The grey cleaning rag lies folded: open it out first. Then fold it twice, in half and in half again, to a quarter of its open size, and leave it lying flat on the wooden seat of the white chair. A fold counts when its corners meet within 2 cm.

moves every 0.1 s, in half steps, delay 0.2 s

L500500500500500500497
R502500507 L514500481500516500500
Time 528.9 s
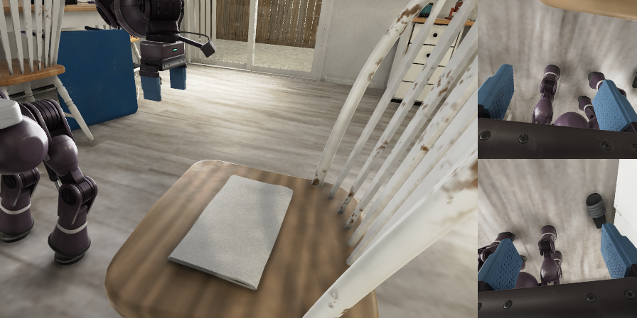C529 R417549301500600500464500407094e333494280 L462552419500600500464500407094e416511492

R507500518 L538502453500540500493
R510500523 L552502434500554500500
R511500526 L554502431500558500497
R510500527 L554500431500558500500
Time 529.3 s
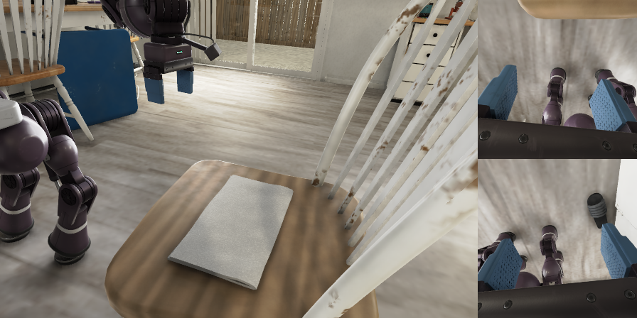C529 R418549303500600499464499407094e334495281 L468552413500600500447500416087e421509489

R510500527 L554502431500558500497
R509500524 L553502430500558500500
R511500526 L553500430498558499496
R510500527 L554500431498560499500
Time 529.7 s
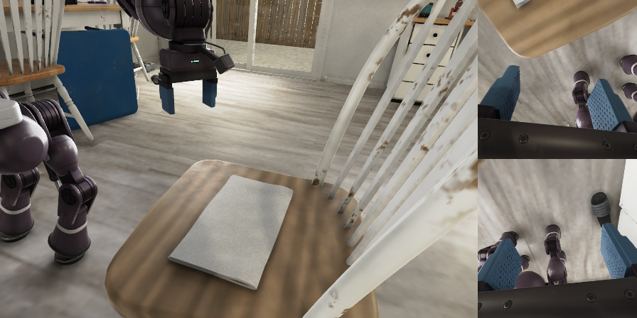C529 R420549309500600499464499407094e337497283 L480553398499600500415500447081e436503475

R510500527 L553502430500560500497
R509500524 L554502431500558500500
R509500524 L553502430498558499496
R509500524 L550502433498556499500
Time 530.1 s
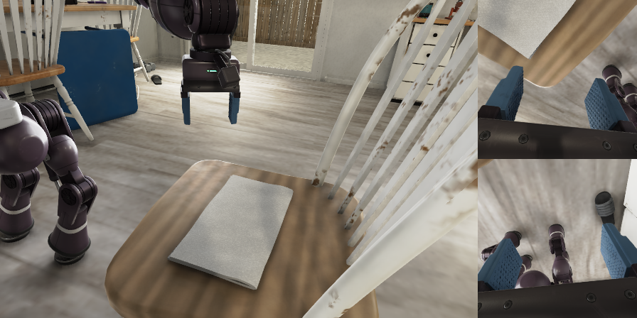C529 R422549315500600499464499407094e340499286 L492553382500600500401500489074e447495458

R509500524 L547502438500552500500
R508500519 L540500447500542500500
R503500510 L522500471498524499500
R500500503
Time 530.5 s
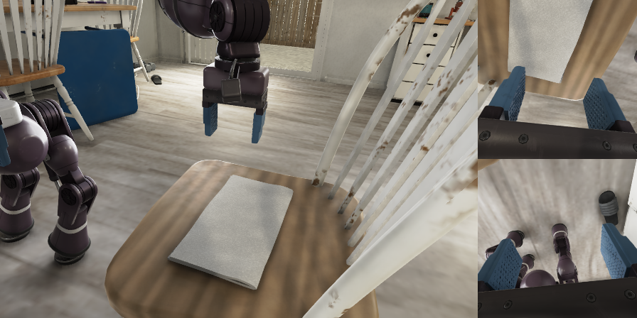C529 R424549320500600500464500407094e343501288 L503554368499600500404499529070e451484436

hold
hold
R498504499 L498504499
R496516502502500501500e499516502 L496520502502500501500e500524503
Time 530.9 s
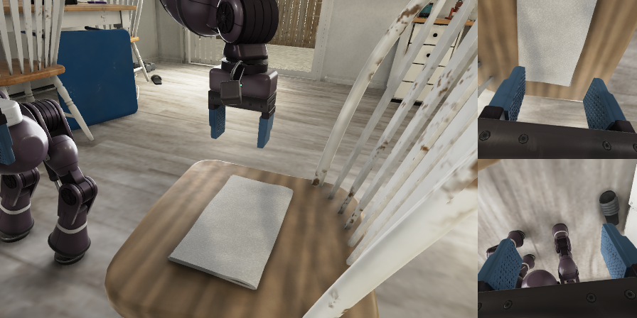C529 R425549321500600500464500407094e344502289 L504554366500600500407500536070e451481430

R493534502500500503500e498538503 L493540502502500504500e508556513
R493550502502500504500e498558503 L492560504e515584526
R499554502e499562502 L499560502e517588528
R499554502500500500500e499560502 L499556502500500500500e516582519
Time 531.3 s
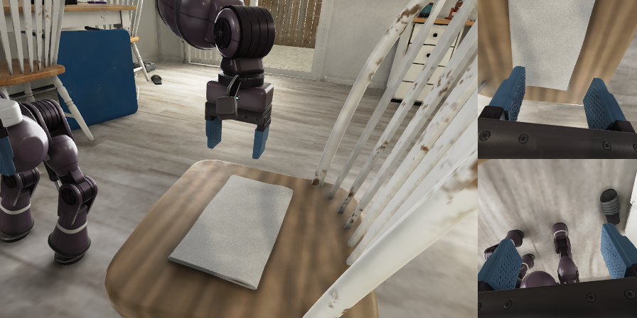C529 R423555321498600500464499407094e343505290 L502561366498600501407498536070e451486430

R497546500e500556500 L500546500e517574518
R500540500e501552498 L500540500e517572520
R501536498e502550497 L502536501e516568519
R500538500e501550498 L500536500e514566515
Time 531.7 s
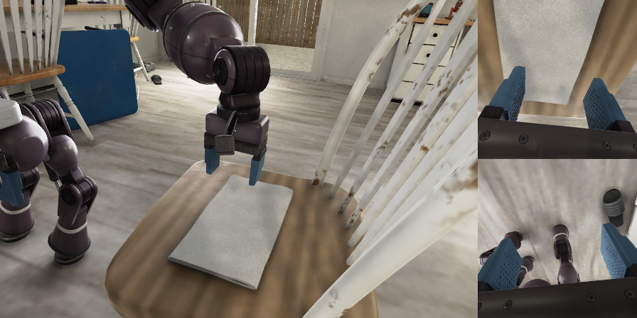C529 R423567321497600501464500407094e343519290 L502573367497600501407497536070e455505435

R503536500e501550498 L503534500e515562514
R504534498498500499500e503550500 L504532498e514560511
R504534498e502550501 L507530498500500497500e513558510
R506530499500500497500e500548503 L505524496e513556510
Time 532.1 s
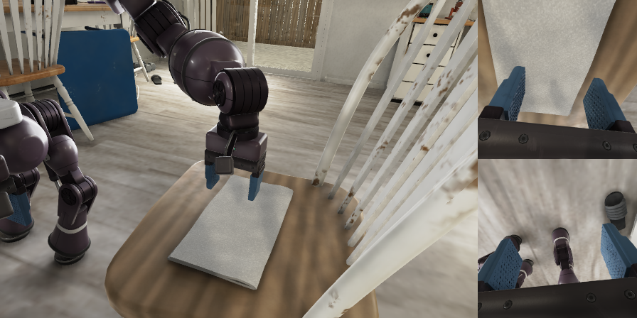C529 R423575321498600501464500407094e343530290 L502581367498600501407497536070e458520439

R508518496e503546502 L507514498500500497500e514552511
R507506498500500497500e502532504 L508500499500500497500e511532506
R506498499e502512504 L507494498
R501498498498500499500e500500503 L501494498498500499500
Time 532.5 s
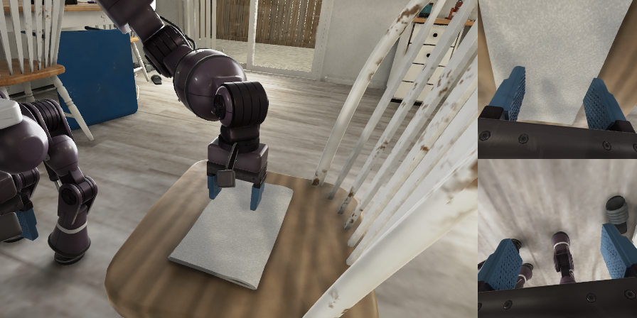C529 R424580321499600500464500407094e344540290 L504585366499600500407499536070e461532441

R497504500
hold
L500504500
L500514500
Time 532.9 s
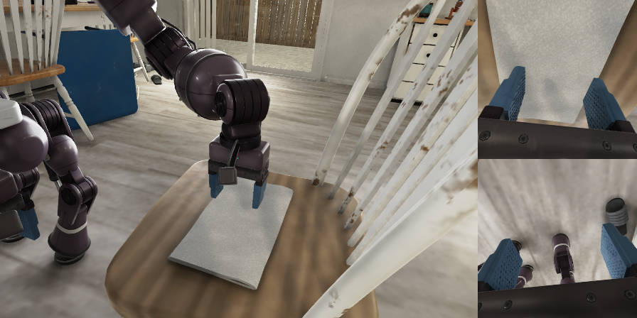C529 R425580320500600500464500407094e344542291 L504584366500600500407500536070e462533442

L499534502
L496544502
L497544500
L498538499
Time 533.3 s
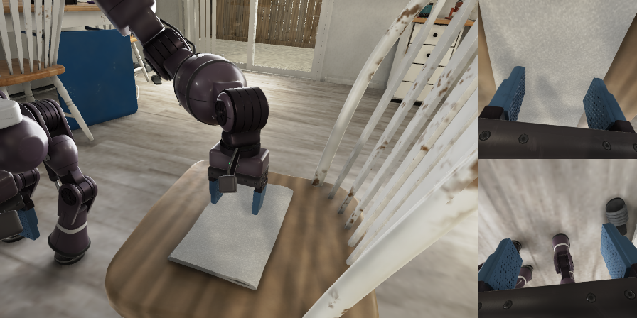C529 R425580321500600500464500407094e344542291 L504590366500600500407500536070e460534441

L499530502
L499518502
hold
L499512502502498501500
